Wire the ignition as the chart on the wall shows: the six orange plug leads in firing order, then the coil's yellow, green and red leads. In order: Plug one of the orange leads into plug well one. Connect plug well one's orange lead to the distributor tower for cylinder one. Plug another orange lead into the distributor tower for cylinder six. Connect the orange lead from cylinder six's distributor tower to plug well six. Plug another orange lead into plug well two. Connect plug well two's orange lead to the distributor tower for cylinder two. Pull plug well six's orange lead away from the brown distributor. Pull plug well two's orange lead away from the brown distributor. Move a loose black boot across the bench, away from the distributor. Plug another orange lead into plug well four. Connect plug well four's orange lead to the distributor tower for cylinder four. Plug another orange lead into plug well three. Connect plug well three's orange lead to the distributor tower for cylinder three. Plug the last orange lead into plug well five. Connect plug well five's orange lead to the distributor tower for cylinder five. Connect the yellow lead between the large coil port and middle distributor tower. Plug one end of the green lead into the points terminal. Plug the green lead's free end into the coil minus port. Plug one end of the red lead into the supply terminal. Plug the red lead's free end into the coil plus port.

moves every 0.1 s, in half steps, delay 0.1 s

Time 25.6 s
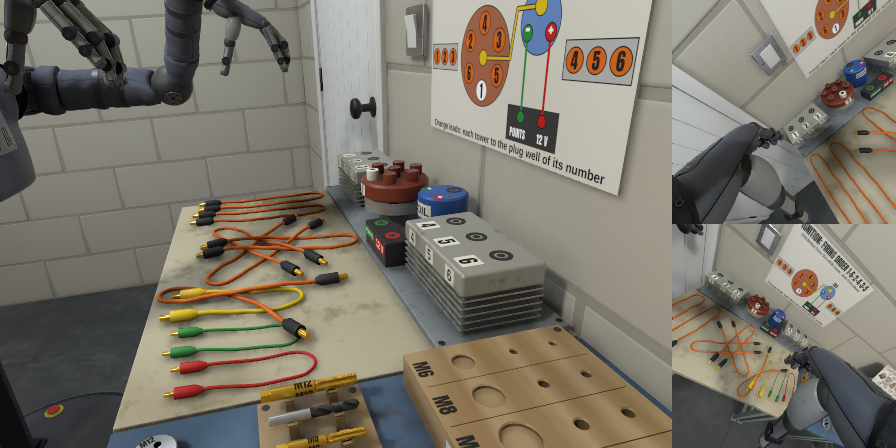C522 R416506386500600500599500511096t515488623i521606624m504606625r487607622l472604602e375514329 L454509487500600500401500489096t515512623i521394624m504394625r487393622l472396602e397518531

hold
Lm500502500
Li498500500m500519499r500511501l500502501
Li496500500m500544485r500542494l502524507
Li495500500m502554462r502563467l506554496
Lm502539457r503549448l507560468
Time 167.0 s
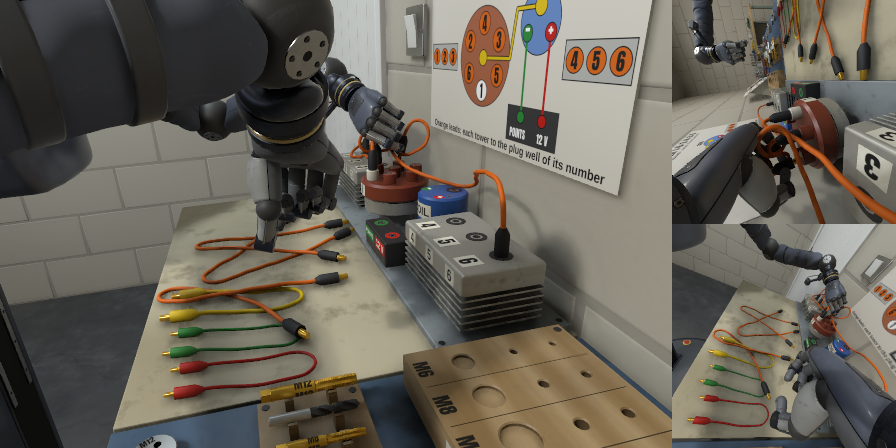C522 R477545350483598502514500599012t517528607i517566608m506543574r490540566l478539560e423504277 L524547451581557486517500598003t517466607i518443609m507455563r490457556l478458551e423537513

L496508501
L494508501
L494510499e494500509
L494510499
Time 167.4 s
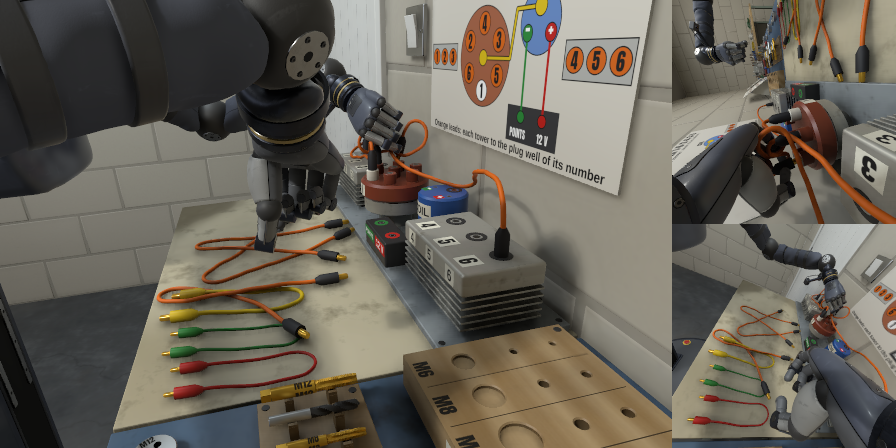C522 R477545350483598502514500599012t517528607i517566608m506543574r490540566l478539560e423504277 L524547451581557486517500599003t517466607i518443609m507455563r490457556l478458551e422537513

L494512501
hold
L496514501
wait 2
L500512500
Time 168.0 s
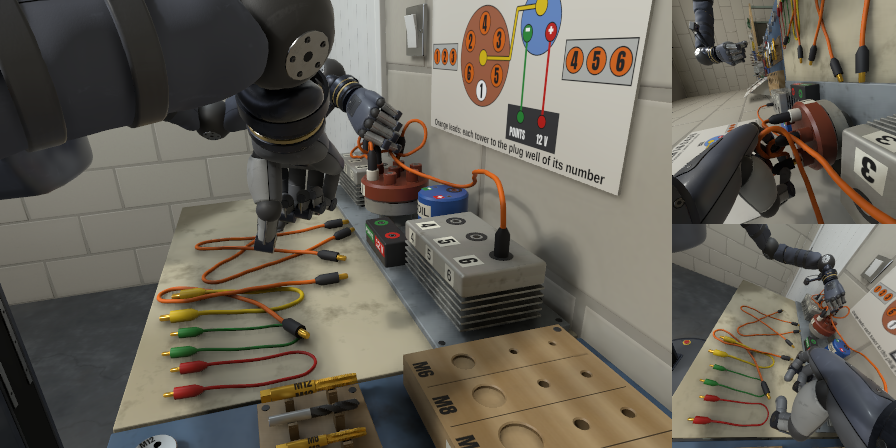C522 R477545350483598502514500599012t517528607i517566608m506543574r490540566l478539560e423505277 L523547451581557486517500598003t517466607i518443609m507455563r490457556l478458551e422537514

L502512500
L502514502
L500516502
L498520500
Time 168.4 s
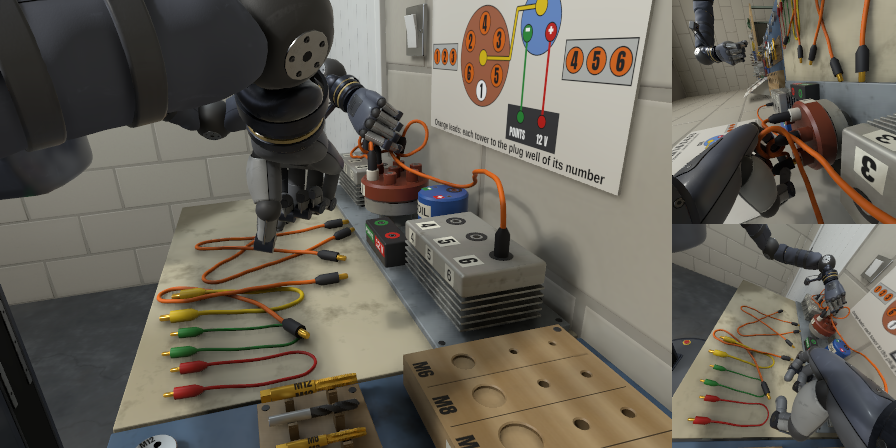C522 R477545350483598502514500599012t517528607i517566608m506543574r490540566l478539560e423505277 L524547451581557486517500598003t517466607i518443609m507455563r490457556l478458551e423537514

L496522499
hold
L496524501
hold
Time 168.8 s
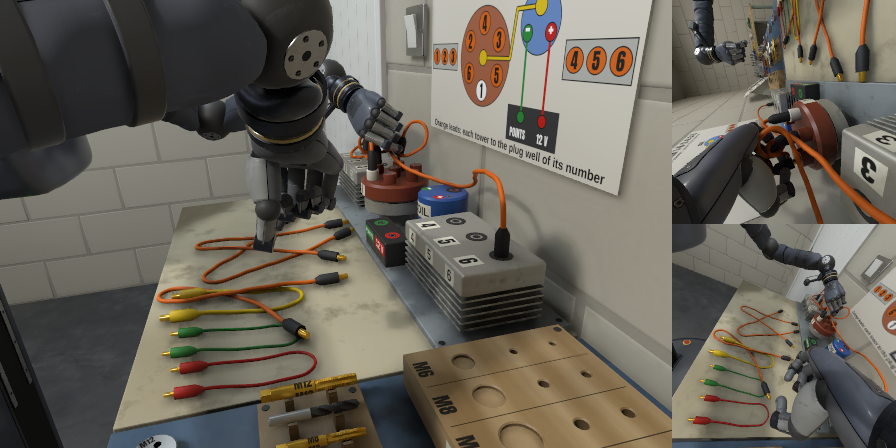C522 R477545350483599502514500599012t517528607i517566608m506543574r490540566l478539560e423505277 L524547451581556485517500598003t517466607i518443609m507455563r490457556l478458551e422537514

L495524503502500500500
hold
hold
L493522503
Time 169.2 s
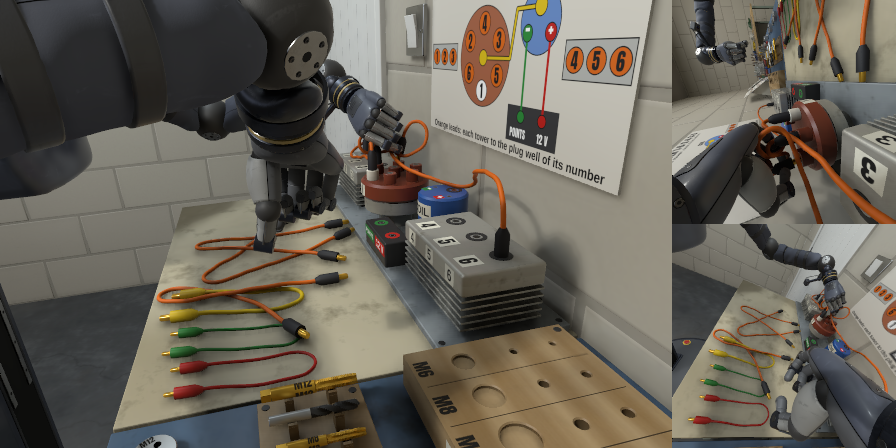C522 R477545350483598502514500599012t517528607i517566608m506543574r490540566l478539560e423505277 L524547451581556485517501598003t517466607i518442609m507455563r490457556l478458551e422537514

L489518502
L489516504
L487516503
L487516503
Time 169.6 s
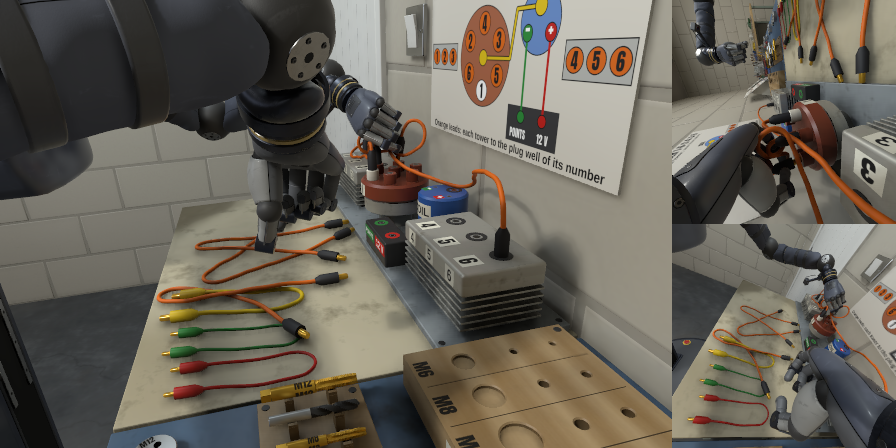C522 R477545350483598502514500599012t517528607i517566608m506543574r490540566l478539560e423505277 L523547451581557486517501599002t517466607i518443609m507455563r490457556l478458551e422537514

L487516503
hold
hold
hold
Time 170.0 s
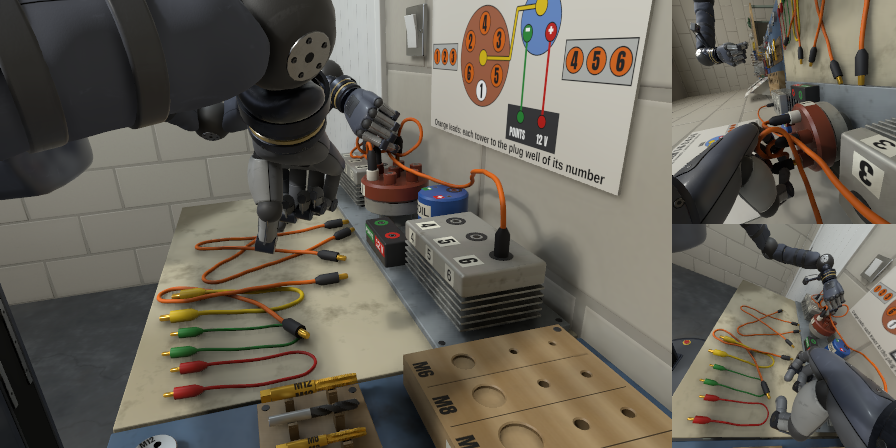C522 R477545350483598502514500599012t517528607i517566608m506543574r490540566l478539560e423505277 L522547451581557486517501599002t516466607i518443609m507455563r490457556l478458551e421537515

hold
L494518501
L498520500
L496522501
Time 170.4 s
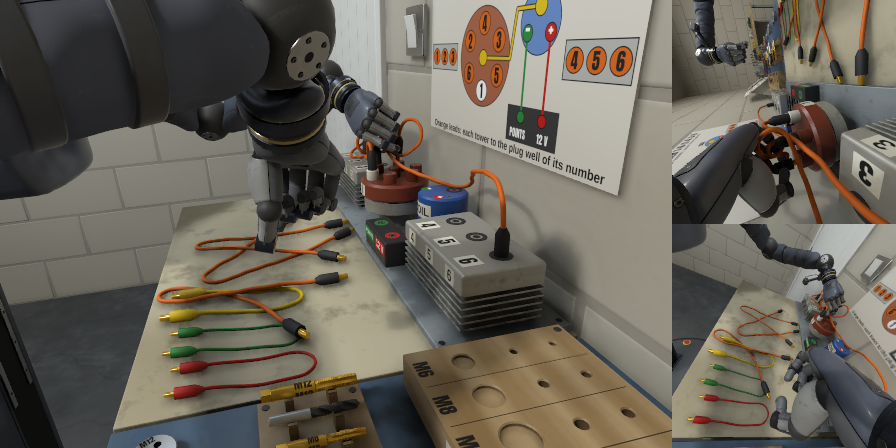C522 R477545350483598502514500599012t517528607i517566608m506543574r490540566l478539560e423505277 L523547451581557486517501599002t516466607i518443609m507455563r490457556l478458551e421538514

L495524503
L497526505
L498528508
L501532506
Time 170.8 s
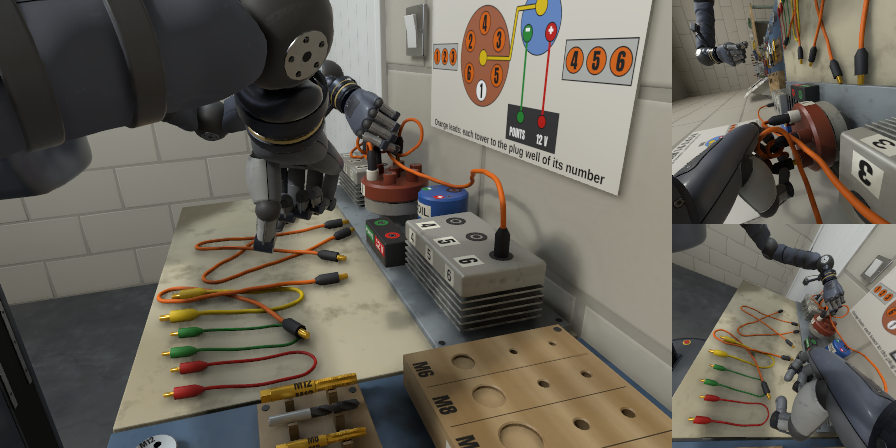C522 R477545350483599502514500599012t517528607i517566608m506543574r490540566l478539560e423505277 L523547451581556485517501599002t516466607i518443609m507455563r490457556l478458551e421538514

L503534505
L500536502
L498536502
L495530505
